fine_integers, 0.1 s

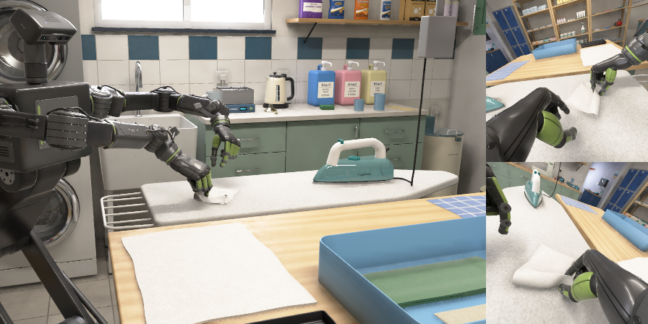R 506 162 17, 5 29 -96, 98 17 10, 0, tips 15 35 125, 16 57 126, 6 43 74, -10 40 66, -21 39 59. L 468 323 69, -5 -46 -89, -91 38 -14, 17, tips 15 -24 124, 15 -69 125, 6 -43 74, -10 -40 66, -21 -39 60. Camera 1248 -1046 462, -44 87 -24, 89 45 1
50569,16161,1687,-18994,-22807,-3811,0,1497,3536,12520,1606,5688,12617,641,4333,7383,-973,4018,6605,-2137,3885,5928,46816,32304,6918,15116,-23488,5247,1702,1478,-2434,12416,1542,-6923,12531,630,-4350,7399,-982,-4015,6618,-2131,-3899,5974

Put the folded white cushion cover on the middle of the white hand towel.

50847,16260,1767,-19045,-23001,-4278,39,1497,4294,12418,1705,4987,12514,637,4334,7393,-981,4014,6537,-2091,3902,5906,46813,32304,6914,15131,-23492,5246,1740,1469,-2405,12420,1524,-6952,12533,625,-4347,7407,-990,-4056,6546,-2061,-3904,5907
